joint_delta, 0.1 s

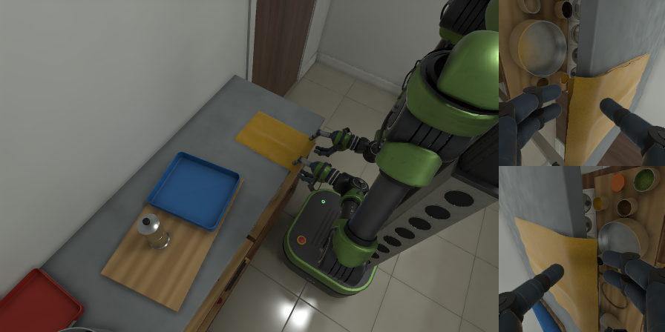R joints -85 -34 104 -93 -81 -65, 306 -67 13, 76 12 -65, -65 1 -76, 41, tips 0 -28 145, 12 30 146, -12 30 146. L joints -84 -36 104 -94 -79 -64, 307 78 12, 75 -12 -64, 65 0 76, 41, tips 0 28 145, 12 -30 146, -12 -29 146. Torso joints 606. Base. Camera 184 694 978, 26 -45 -85, -84 -55 4

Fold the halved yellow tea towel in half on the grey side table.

R483508468478480521504t500496500i500501501m500500500 L475512466483465521505t500504500i500499501m500498500 B500500500
